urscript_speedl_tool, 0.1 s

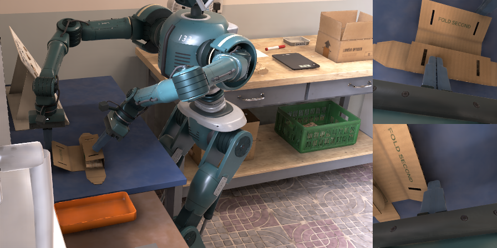R -408 860 1520, 0 100 -1, -96 0 -27, 0. L -239 833 1474, -61 78 -17, -27 0 96, 0. Base. Camera 888, 3 44 90, 100 -6 0

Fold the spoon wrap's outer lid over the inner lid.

speedl(in_tool([-0.003, -0.050, -0.054, 0.00, 0.00, 0.00]), a=5) # right
rq_move(254) # right
speedl(in_tool([0.000, 0.000, 0.000, 0.00, 0.00, 0.00]), a=5) # left
rq_move(243) # left
set_base([0.000, 0.000, 0.00])
